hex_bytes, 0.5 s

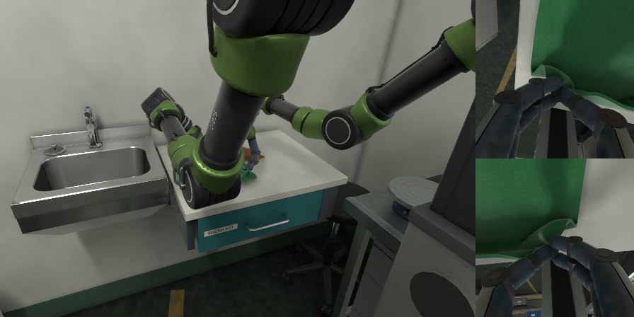R 49 460 843, 20 90 -38, 91 -3 41, 0, tips 0 -10 145, 12 3 146, -12 4 146. L -116 460 770, 16 96 -25, 82 1 57, 0, tips 0 9 145, 12 -2 147, -12 -4 146. Base. Camera 1337, 2 46 89, 100 -4 0

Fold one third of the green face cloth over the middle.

9077FD7EE80E6B4809FFF80080080080080080080080080090583081C8A94D3804FFF800800800800800800800800800800800800
